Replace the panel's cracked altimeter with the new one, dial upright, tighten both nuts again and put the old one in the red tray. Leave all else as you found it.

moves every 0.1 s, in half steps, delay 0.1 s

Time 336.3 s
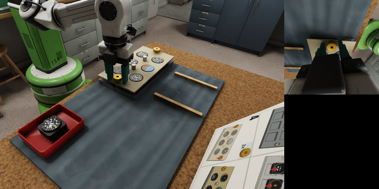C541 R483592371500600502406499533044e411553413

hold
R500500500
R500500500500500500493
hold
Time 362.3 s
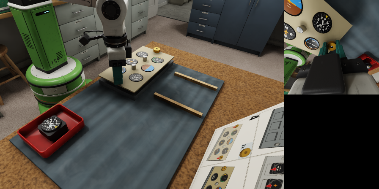C541 R482592371500600500511500401029e402518396

R502500500500580500500
R500500500500582500500e498526510
R500500500500582500500
R500500500500580500500
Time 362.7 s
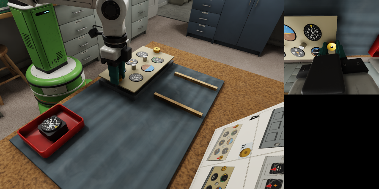C541 R482592371500600500453500412029e402524398

R502500500498580500500e502528513
R500500500498582500500
R500500500500580500500
R500500500500580500500e506530513
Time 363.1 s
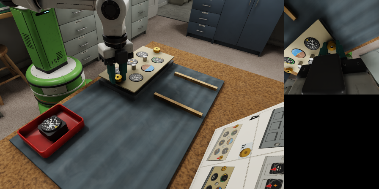C541 R483592371500600500411500454029e402530401

R500500500500580500500
R500500500500582500500e506528513
R500500500500578500500
R500500500500562500500
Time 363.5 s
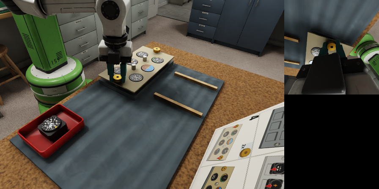C541 R483592371500600500401500512029e404537404

R500500500500544500500
R500500500500524500500
hold
hold
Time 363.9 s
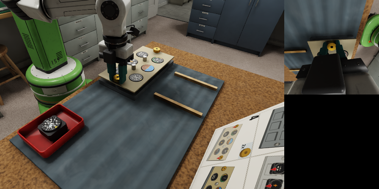C541 R483592371500600500411500545029e405541406

R500500500500500500514
R500500500500500500510
hold
hold
hold
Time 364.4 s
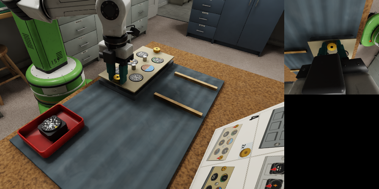C541 R483592371500600500411500545038e405541406

hold
hold
hold
R500500502500484500500
R500498502500464500500e494482491
